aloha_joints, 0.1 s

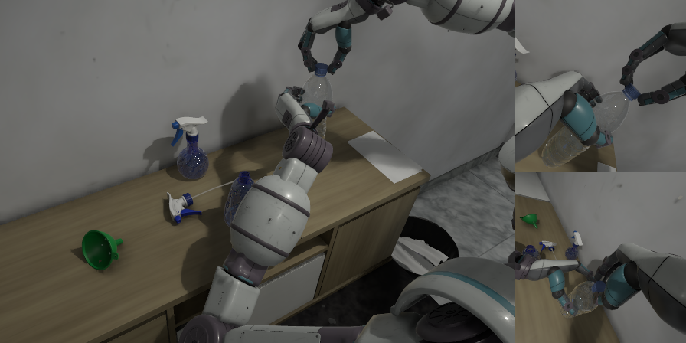R joints 148 43 -91 101 -84 67 -157, 762 -70 333, 0 -1 -100, 78 62 0, 27, tips 21 34 153, 34 81 155, 9 82 155. L joints 77 28 -39 123 22 -59 112, 764 -64 227, 33 -91 -26, -94 -34 0, 75, tips 22 -8 153, 30 -103 155, 6 -103 155. Torso joints 305. Camera 30 639 889, 59 -44 -68, -54 -84 7
[1.347, 0.497, -0.683, 2.155, 0.380, -1.026, 1.960, 0.63, 0.022, -0.008, 0.153, 0.030, -0.103, 0.155, 0.006, -0.103, 0.155, 2.584, 0.751, -1.583, 1.760, -1.469, 1.173, -2.746, 0.22, 0.021, 0.034, 0.153, 0.034, 0.081, 0.155, 0.009, 0.082, 0.155, 0.305]

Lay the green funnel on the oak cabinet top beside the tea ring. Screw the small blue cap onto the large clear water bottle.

[1.346, 0.498, -0.683, 2.155, 0.379, -1.024, 1.960, 0.51, 0.023, -0.042, 0.149, 0.030, -0.082, 0.152, 0.006, -0.091, 0.153, 2.578, 0.752, -1.577, 1.757, -1.460, 1.170, -2.765, 0.05, 0.024, 0.054, 0.147, 0.032, 0.072, 0.152, 0.009, 0.073, 0.150, 0.305]
